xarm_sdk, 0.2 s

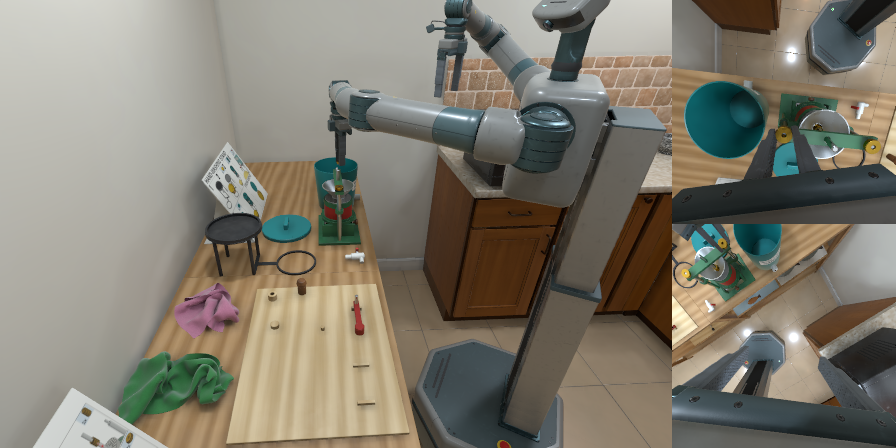R 396 -275 514, 0 0 -100, -19 -98 0, 128. L 721 -77 261, 0 0 -100, -72 70 0, 28. Base. Camera 93 1114 771, 41 -76 -51, -88 -47 -1
right.set_servo_cartesian([395.5, -274.6, 514.4, 179.9, -0.1, -10.8])
right.set_gripper_position(850)
left.set_servo_cartesian([721.4, -77.2, 261.4, -180.0, -0.1, -134.3])
left.set_gripper_position(188)
base.move(0.0, 0.0, 0.0)

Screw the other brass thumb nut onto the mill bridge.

right.set_servo_cartesian([395.4, -274.6, 514.4, 179.8, -0.1, -10.8])
left.set_servo_cartesian([723.4, -75.7, 260.8, -180.0, -0.1, -134.3])
left.set_gripper_position(0)
base.move(0.1, 0.0, 0.0)
